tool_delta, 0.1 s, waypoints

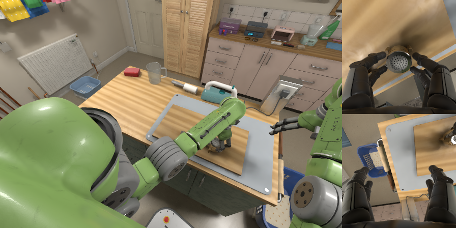R 479 489 284, 0 100 2, -80 -1 60, 126, tips 18 -74 147, 18 74 147, -18 74 147, -18 -74 147. L 228 646 359, 0 100 -1, 41 -1 -91, 56, tips 18 36 146, 18 -36 147, -18 -36 146, -18 36 146. Base. Camera 724, 0 76 65, 100 0 0

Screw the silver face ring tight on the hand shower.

R500500500500500500500t500500500i500500500r500500500 L500500500500500487499t500499500i500500500m500500500r500500500 B500500500
